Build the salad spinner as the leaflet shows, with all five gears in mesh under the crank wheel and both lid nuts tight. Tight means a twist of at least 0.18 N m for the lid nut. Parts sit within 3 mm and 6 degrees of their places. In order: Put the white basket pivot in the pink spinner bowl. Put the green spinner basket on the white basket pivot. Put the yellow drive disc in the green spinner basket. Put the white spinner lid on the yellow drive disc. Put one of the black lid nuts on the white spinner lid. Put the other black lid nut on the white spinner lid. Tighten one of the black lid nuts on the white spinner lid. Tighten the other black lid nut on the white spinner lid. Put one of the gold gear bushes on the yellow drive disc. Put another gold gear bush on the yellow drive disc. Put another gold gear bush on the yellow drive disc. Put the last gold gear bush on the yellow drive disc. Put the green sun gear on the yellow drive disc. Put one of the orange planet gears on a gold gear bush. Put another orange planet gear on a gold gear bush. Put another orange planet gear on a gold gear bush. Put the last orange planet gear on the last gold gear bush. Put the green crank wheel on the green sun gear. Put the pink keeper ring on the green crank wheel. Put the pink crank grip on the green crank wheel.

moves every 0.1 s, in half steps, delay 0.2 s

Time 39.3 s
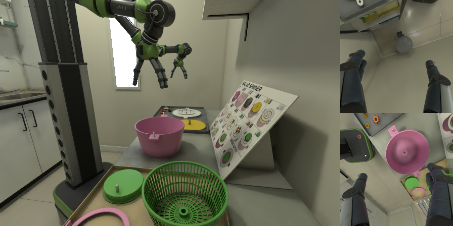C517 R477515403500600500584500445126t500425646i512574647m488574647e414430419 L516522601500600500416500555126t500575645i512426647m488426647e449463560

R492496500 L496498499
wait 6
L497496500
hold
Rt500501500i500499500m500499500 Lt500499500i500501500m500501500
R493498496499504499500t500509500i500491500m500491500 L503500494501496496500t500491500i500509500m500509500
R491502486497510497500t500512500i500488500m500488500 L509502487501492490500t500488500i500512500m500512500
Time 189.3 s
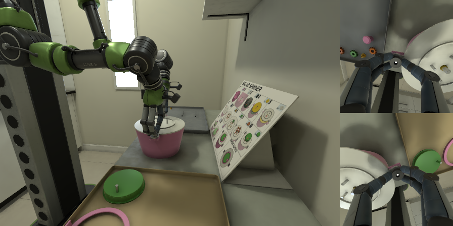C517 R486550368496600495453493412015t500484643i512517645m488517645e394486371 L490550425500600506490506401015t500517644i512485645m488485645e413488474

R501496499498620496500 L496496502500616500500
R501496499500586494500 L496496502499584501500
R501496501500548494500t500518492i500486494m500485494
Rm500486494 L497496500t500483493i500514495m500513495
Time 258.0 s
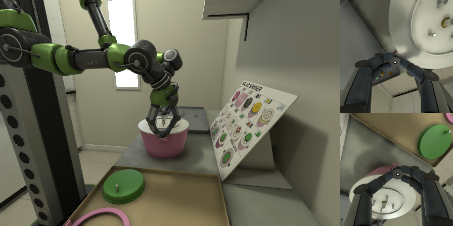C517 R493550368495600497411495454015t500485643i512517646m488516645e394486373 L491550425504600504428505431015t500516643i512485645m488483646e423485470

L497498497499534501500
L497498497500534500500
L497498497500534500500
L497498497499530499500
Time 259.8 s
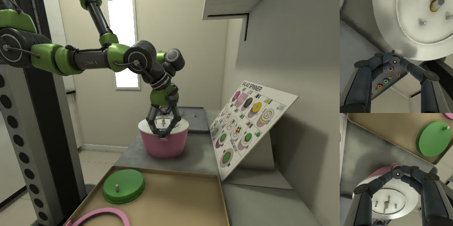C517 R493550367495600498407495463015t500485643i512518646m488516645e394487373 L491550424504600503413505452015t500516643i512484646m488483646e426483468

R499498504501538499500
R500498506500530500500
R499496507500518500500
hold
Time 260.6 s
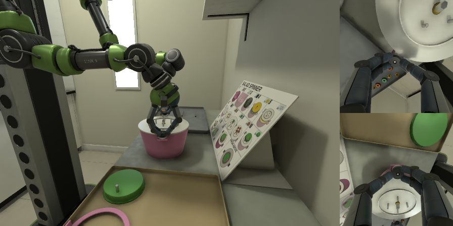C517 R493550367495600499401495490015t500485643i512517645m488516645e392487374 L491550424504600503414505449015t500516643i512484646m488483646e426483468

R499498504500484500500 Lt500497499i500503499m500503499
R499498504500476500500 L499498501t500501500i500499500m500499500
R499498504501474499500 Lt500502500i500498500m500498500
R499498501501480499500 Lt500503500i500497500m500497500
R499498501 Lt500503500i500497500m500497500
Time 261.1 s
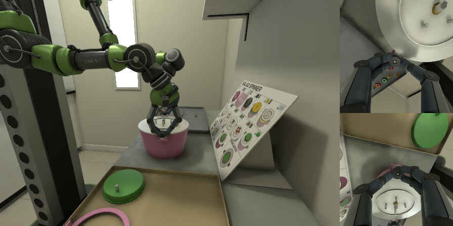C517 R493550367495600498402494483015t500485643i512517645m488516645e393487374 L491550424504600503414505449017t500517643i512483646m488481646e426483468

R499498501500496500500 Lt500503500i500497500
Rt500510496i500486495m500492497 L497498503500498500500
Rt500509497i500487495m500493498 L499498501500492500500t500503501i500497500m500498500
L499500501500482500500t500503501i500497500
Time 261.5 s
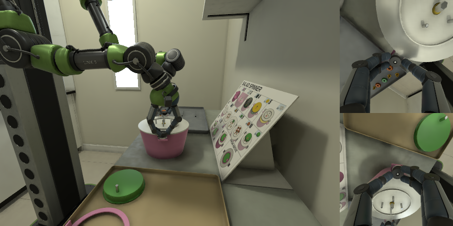C517 R493550367495600498403495475015t500485643i512518646m488515645e393487374 L491550424504600503414505449024t500520644i512480646m488478646e426483468

Rt500511496m500492497 L500500500500472500500t500503501
Rt500514494i500485494m500490496 L501498499500466500500t500503501m500499500
Rt500516493i500483493m500488495 L503498500499464499500
Rt500517493i500482493 L503498500499466499500
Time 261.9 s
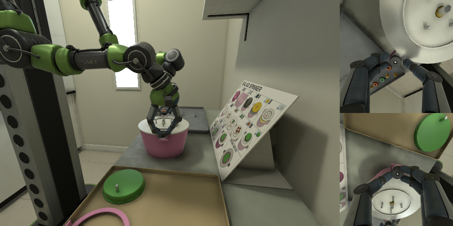C517 R493550367495600498403495475016t500484644i512517646m488515645e393487374 L491550424503600503419505442029t500523644i512477646m488477646e425484468

L501498501500474500500
Rm500488495 L500498500500484500500
hold
hold
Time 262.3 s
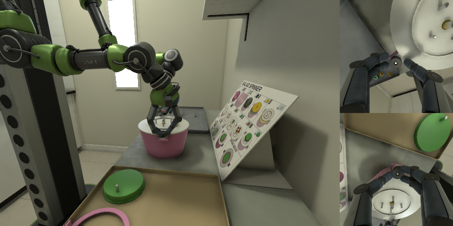C517 R493550367495600498403495475015t500484643i512517646m488515645e393487374 L492550424503600504431505427032t500525645i512476646m488476646e423484470

hold
L494498503t500497500i500503500m500503500
Rt500511496i500486495m500492497 L493498502t500493500i500506500m500506500
Rt500509497i500487495m500493498 L493498502t500494498i500504499m500504499
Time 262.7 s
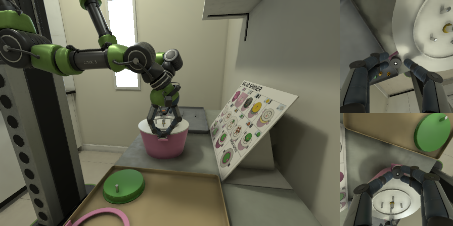C517 R493550367495600498403495475015t500484643i512517646m488515645e393487374 L492550424503600504434505425032t500525645i512476646m488476646e423485470

Lt500498500i500502500m500502500
Rt500510496 Lt500496501i500504501m500504501
Lt500498501i500503501m500503501
Lt500496500i500504500m500501500
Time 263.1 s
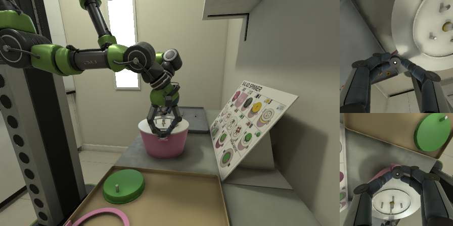C517 R493550368495600498403495475016t500484644i512517646m488515645e393487374 L492550424503600504434505425022t500520644i512480646m488480646e422485470

Lt500496499m500504499
Lt500489495i500508497m500510496
L497500500500502500500t500484493i500511495m500514495
L497500500500510500500t500486494i500511496
L497498500500520500500t500485494i500511496m500514495
L497498500500528500500m500515495
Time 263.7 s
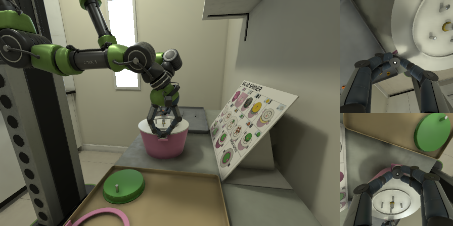C517 R493550368495600498403495475016t500484644i512517646m488515645e393487374 L491550424503600504434505425016t500516645i512484646m488482646e422485470

L497498497500532500500
L497498497500536500500t500484493i500511496m500516494
L497498497499538499500t500482492i500513495m500518493
L497498497499540499500t500480490i500515494m500519492
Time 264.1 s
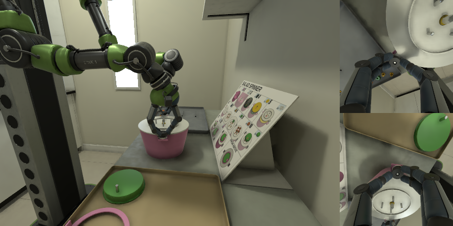C517 R493550368495600498403495475016t500484644i512518646m488515645e393487374 L491550424503600503424505435015t500516644i512485646m488482646e424484469

Rt500512495i500486494m500491496 L497498497500538500500i500516494m500520492
Rt500515494i500484494m500489496 L497498497500528500500t500480490
Rt500517493i500482493m500487495 Lm500521492
Rm500488495
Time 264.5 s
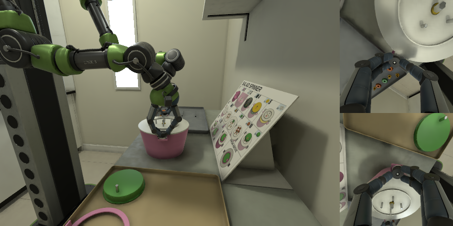C517 R493550367495600498403495475015t500484643i512518646m488515645e393487374 L491550424504600502412505452014t500515644i512485646m488482646e426483467

hold
Ri500481492
hold
hold
Rt500508497i500490497m500494498 L499498499500494500500t500490496i500509497m500511496
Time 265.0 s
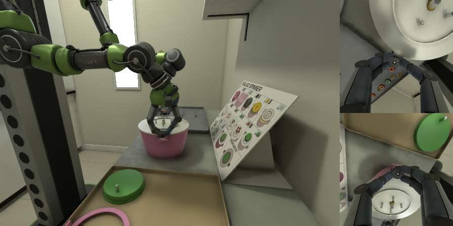C517 R493550367495600498403495475015t500485643i512518646m488515645e393487374 L491550424505600502410505457014t500515644i512484646m488482646e427483467

Rt500501500i500499500m500499500 L499498501500484500500t500499500i500501500m500501500
Rt500498500i500501500m500501500 L499498501499478501500t500502500i500499500m500499500
Rt500497500i500502500m500503500 L497498503499476501500t500502500i500497500m500497500
Rt500496500i500503500m500503500 L499498504500480500500t500503500i500496500m500496500
Ri500503500m500504500 L499498504500484500500t500506500i500493500m500495500
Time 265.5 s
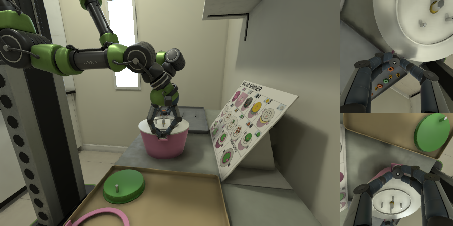C517 R493550367495600498403495475018t500483644i512520646m488517646e393487374 L491550424504600503413505451017t500516644i512483646m488480647e426483467

Ri500503500 Lt500508501i500492500
Ri500502499 L497500503499494499500i500495500m500498500
Rt500498500i500501500m500502500
R497494500t500497501m500502501 L497496500500498500500
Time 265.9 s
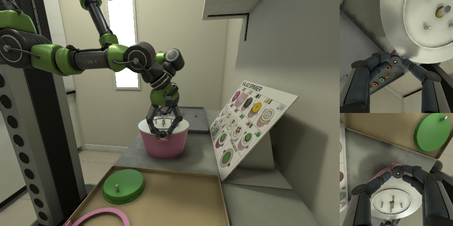C517 R493550368495600498403495475025t500480644i512523646m488520645e393487374 L491550424503600503418504443028t500522644i512477646m488476647e425483468

R497476500t500496502m500503501 L497482500500496500500
R494458495t500496501i500501500 L499468501500492500500
R480454463 L496462507500480500500
R461466427501502499500m500502500 L491462519501470499500
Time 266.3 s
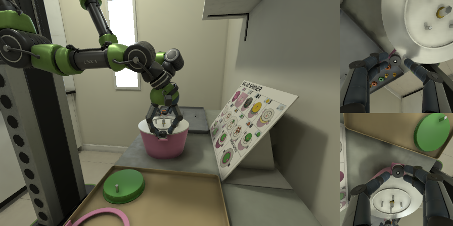C517 R493549368495600498403495475029t500477645i512524646m488522646e393487374 L491549424504600503419505441033t500526645i512475646m488475647e425484469

R446488396t500499500 L478474551503460497500
R438510381500504497500 L464490584504456496500
R438530375500504497500 L458512602506454497500
R438546378500504497500 L457532604506452497500
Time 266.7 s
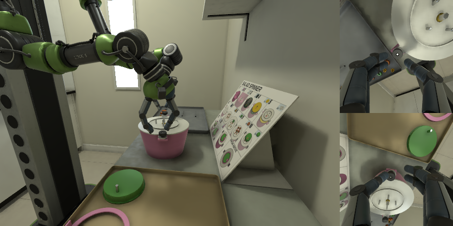C517 R489543358496600499403496475033t500474645i512525646m488524646e389488372 L490543427504600504429505430033t500526645i512475646m488475647e421486471

R439554380500504497500 L461554597506452497500
R441558381 L465568589506452497500
R441560381500504497500 L467576584507452498500
R441560381 L470580578507454498500
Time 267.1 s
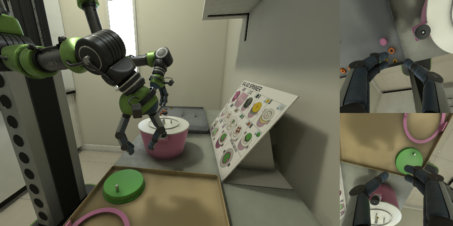C517 R479549338498600500403498477034t500474645i512525646m488525646e383489368 L484547444504600508450509414033t500526645i512475646m488475647e407490479

R442560388500504497500 L472582569507460498500
R449560399 L474580558504466498500
R464554429 L483568539503478497500
R478548461 L490554520501488499500
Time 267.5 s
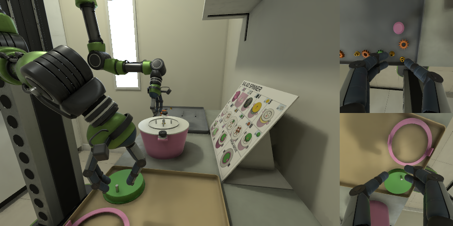C517 R469560318499600500402499479034t500474645i512525646m488525646e383489363 L479561457502599512475512404033t500526645i512475646m488475647e398491483

R491532486499500499500 L496534507
R496518496 L497518503
hold
hold
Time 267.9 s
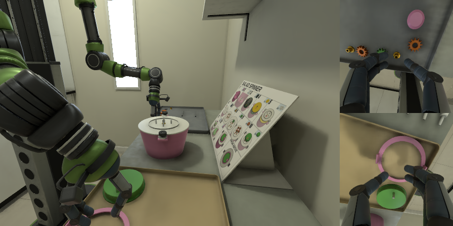C517 R465568309500600500402500480034t500474645i512525646m488525646e385487359 L477571462501599513484513402033t500526645i512475646m488475647e396491483

hold
hold
hold
hold
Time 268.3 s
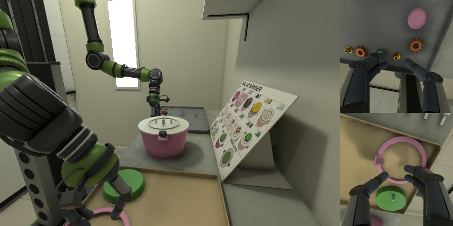C517 R465569309500600500402500480034t500474645i512525646m488525646e385487359 L477572462502599513484513402033t500526645i512475646m488475647e396491483

hold
R499500501
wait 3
Lt500496500i500504500m500505500
L499502501500498500500
L496514502t500496500i500504500m500505500
R499498501 L493526502500500500500t500496500i500504500m500505500
L493530502t500496500i500504500
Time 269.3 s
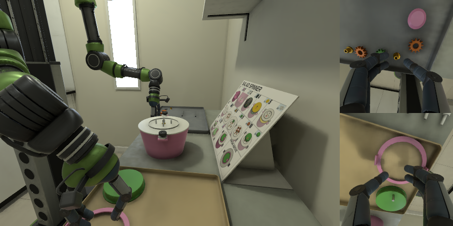C517 R465569309500600500402500480034t500474645i512525646m488525646e385487359 L477572462502599513485513402028t500523645i512477646m488478647e396491483

L496526502t500497499i500502499m500503499
L499516501t500490497i500507498m500508497
L499508501t500498500i500501500m500502500
Lt500493498i500505499m500506498
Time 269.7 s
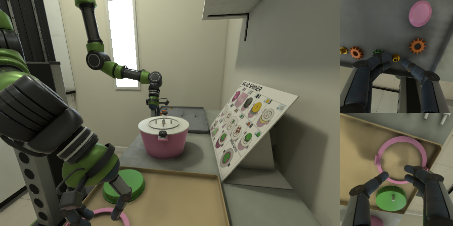C517 R465569309500600500402500480034t500474645i512525646m488525646e385487359 L476576462501599513485513402020t500519645i512481646m488482647e397491483

Lt500504502i500499502m500497502
Li500499501m500497501
hold
hold
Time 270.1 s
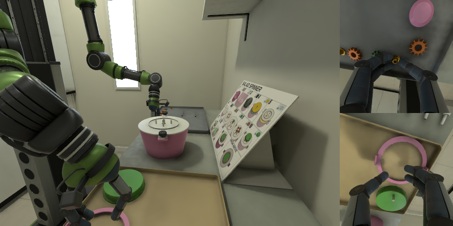C517 R465569309500600500402500480034t500474645i512525646m488525646e385487359 L476577462501599513485513402010t500513644i512485645m488487645e397491483

R501512501 Lt500496500i500505500m500505500
R504526501 Li500505500m500505500
R504536501 Li500505500m500505500
R503538503 L499500501t500496500i500505500m500505500
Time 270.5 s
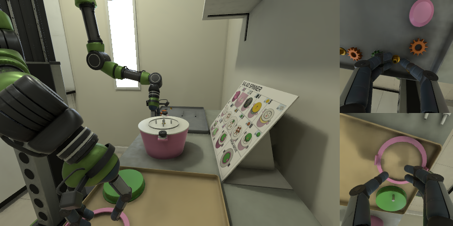C517 R465570309500600500402500480034t500474645i512525646m488525646e385487359 L476577462501599513485513402015t500517645i512484647m488484647e397491483

R503532503 Lt500496500i500505500m500505500
R504524504 Lt500496500i500505500m500505500
R510512507 Lt500501500i500501500m500501500
R516504509 Lt500498498i500503498m500503498
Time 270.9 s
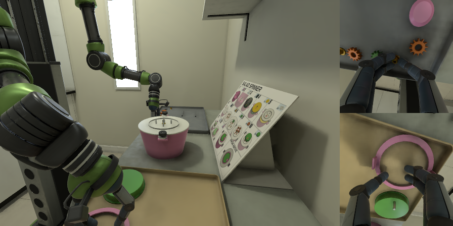C517 R466576309500600500402500480034t500474645i512525646m488525646e388486357 L476577462501599513485513402004t500511645i512489647m488490647e397491483

R519500509
R519496509 L499498501t500496499i500503499m500503499
R513480506 L499480501i500504499m500503499
R506460508 L499460499
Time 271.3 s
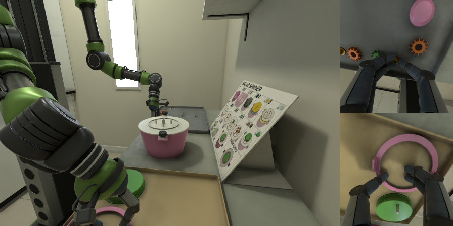C517 R468578310500600500402500480034t500474645i512525646m488525646e390485356 L476577462501599513485514402003t500511645i512490647m488491647e397491483

R500448527499490499500 L500434494
R493448553500480500500 L502416483500504500500
R488458581500468500500 L508406461500508500500
R486468598500462500500 L513404439500512500500
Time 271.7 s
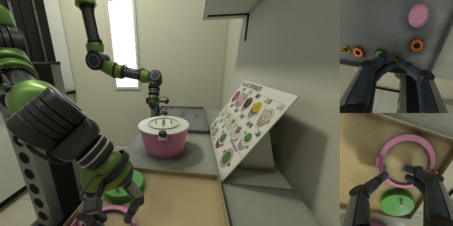C517 R470573311500600500402500479034t500474645i512525646m488525646e389486358 L476572462502599513485513402003t500511645i512490647m488491647e395491483

R485476605500458500500 L519404423500514500500
R487480607500456500500 L521406414500514500500
R486492598501460501500 L524412405500516500500
R488506584501466501500 L522424398500518500500
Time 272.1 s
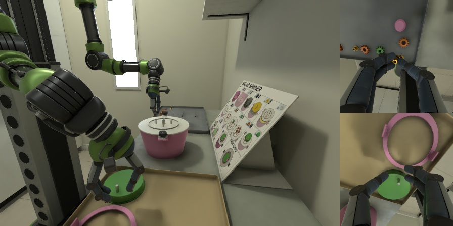C517 R468567326500600499408500460034t500474645i512525646m488525646e382489365 L478556453503599514479514403003t500511645i512490647m488491647e396491483

R490520556501478501500 L526446388499520501500
R494528530 L527466381499520501500
R498524511 L530482375497522500500
R499514504501498499500 L528490374499522499500
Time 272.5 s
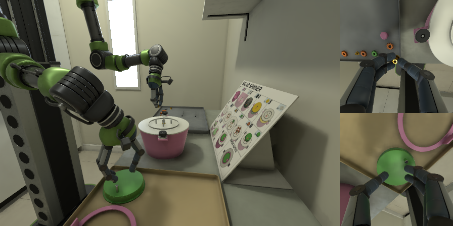C517 R466567340500600499418499442034t500474645i512525646m488525646e378490370 L482544437504599514470514406003t500511645i512490647m488491647e405490478

L526494380499522499500
R497500500 L523496391499518499500
L516506420497514500500
L510514450
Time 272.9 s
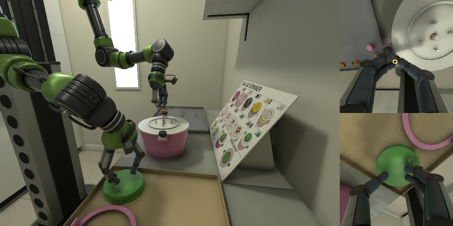C517 R466570342500600500420500440034t500474645i512525646m488525646e378490369 L488542416506599513458514410003t500511645i512490647m488491647e417486469

L505514477
L501508490500502500500
hold
hold
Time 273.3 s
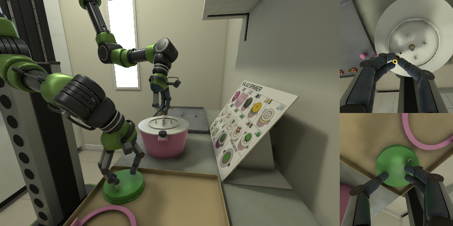C517 R466570341500600500420500440034t500474645i512525646m488525646e378490370 L490543405506599512453513413003t500511645i512490647m488491647e423483462

L499498501499500499500
hold
hold
hold
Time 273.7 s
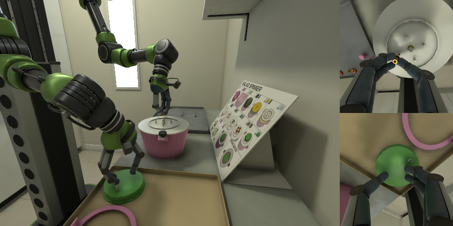C517 R466570342500600500420500440034t500474645i512525646m488525646e378490370 L490544405506599512452514413003t500511645i512490647m488491647e423483462

hold
hold
L497500503
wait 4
Rt500488503i500512503m500511503
Rt500464502i500538502m500538502
Rt500440492i500563491m500562491
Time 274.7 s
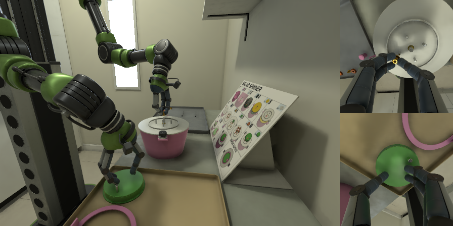C517 R466570342500600500420500440034t500474645i512525646m488525646e378490369 L490544405507599512452513413003t500511645i512490647m488491647e423483462

Rt500440483i500562482m500562482
Rt500455480i500539484m500545480
Rt500475484i500523485m500524485
Ri500511492
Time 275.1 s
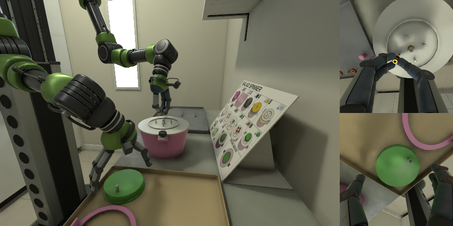C517 R466570342500600500420500440126t500414638i512587640m488586640e378490369 L490544405507599512452513413003t500511645i512490647m488491647e423483462

hold
hold
L499500499
L501502496
L502504491499500499500
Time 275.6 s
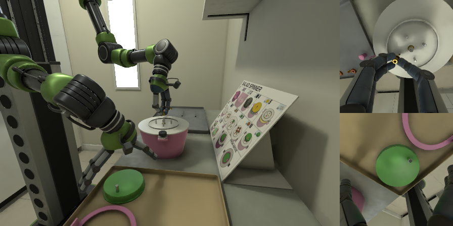C517 R466570342500600500420500440126t500398628i512602629m488602629e378490369 L490544405507599512452513413003t500511645i512490647m488491647e423483462

L502506491
L502508491
L501510496499500499500
L500512497
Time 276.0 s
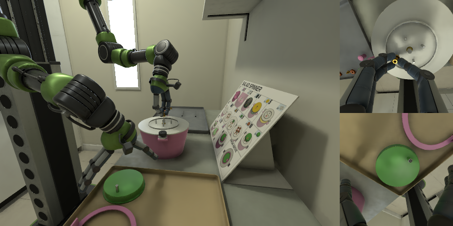C517 R466570342500600500420500440126t500398628i512602629m488602629e378490369 L491545404507599511452513413003t500511645i512490647m488491647e424483461

L497512500
L497514503
L497512503
L497512503
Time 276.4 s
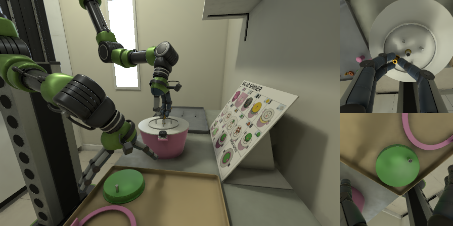C517 R466570341500600500420500440126t500398628i512602629m488602629e378490369 L491547403507599511452513413003t500511645i512490647m488492647e424482461

L497512503
L497512503
L497508503
hold
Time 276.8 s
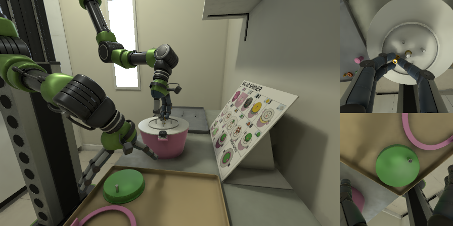C517 R466570341500600500420500440126t500398628i512602629m488602629e378490369 L491549403507599511452513413002t500511645i512490647m488492646e424482461

L497504503
hold
L499498501
hold
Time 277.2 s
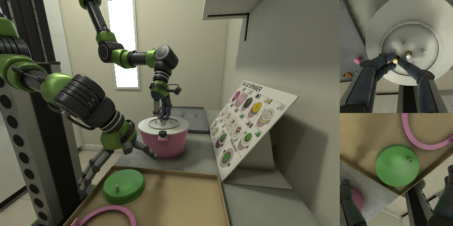C517 R466570342500600500420500440126t500398628i512602629m488602629e378490369 L491550403508599511453513413002t500511645i512491647m488493646e424482461

Lt500496499m500500501
hold
hold
hold
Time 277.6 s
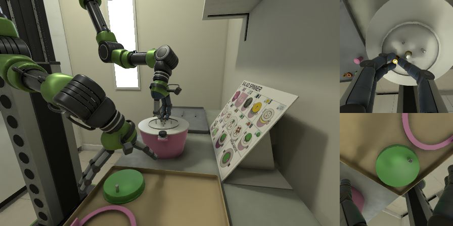C517 R466570341500600500420500440126t500398628i512602629m488602629e378490369 L491550403507599511452513413002t500511645i512491647m488493646e424482461

Rt500504503i500496503m500496503 Lt500497499i500503499
Rt500513509i500487508m500487508 Lt500499500i500501500
Rt500513509m500487508 Lt500501500i500499500m500499500
Rt500512508i500488507m500488508 Lt500502500i500498500m500498500
Rt500510507i500490507m500490507 Lt500503500i500496500m500496500
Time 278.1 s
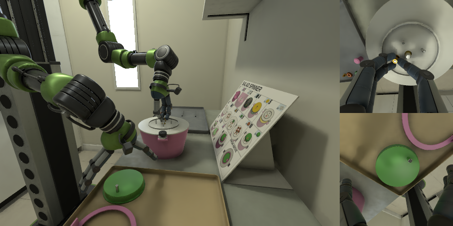C517 R466570341500600500420500440126t500402631i512598632m488598631e378490369 L491549403507599511452513413002t500511646i512491647m488493647e424482461

Rt500512507i500488508m500487508 L499496501t500504500i500495500m500495500
Rt500511507i500488507m500487508 L499478501t500506500i500493500m500490501
Rt500511505i500487506m500487506 L495460509i500495499m500492500
Rt500510503i500488504m500489504 L482458540500498500500m500495500
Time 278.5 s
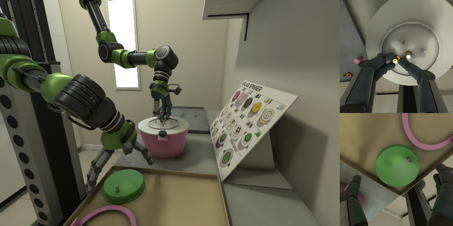C517 R466570342500600500420500440126t500417640i512584641m488584641e378490369 L491550403507599511452513413008t500514646i512487647m488490646e424482461

Rt500508501i500491502m500490501 L467468578500496500500i500499500
Rt500506500i500493501m500494500 L454482610500494500500
Rt500501500i500499500m500500499 L448492626501494501500
Rt500504501i500497501m500498501 L445502631501494501500
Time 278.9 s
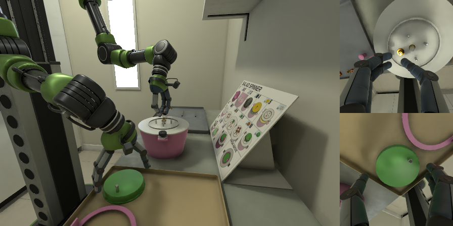C517 R466570341500600500420500440123t500429646i512570647m488569647e378490370 L489544408507599511453513413018t500518646i512483646m488483647e420485465

Rt500501500i500499500m500499500 L447512630501494501500
L448534623501494501500
L451558613501494501500
L454582601
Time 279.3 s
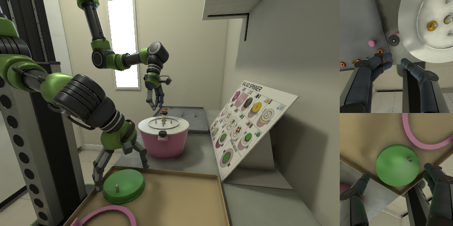C517 R466570342500600500420500440116t500433646i512566647m488567647e378490369 L481544429507599511456513411018t500518646i512482647m488483647e407490476

L459596590503496500500
L465600577503496500500
L473594559
L482578538
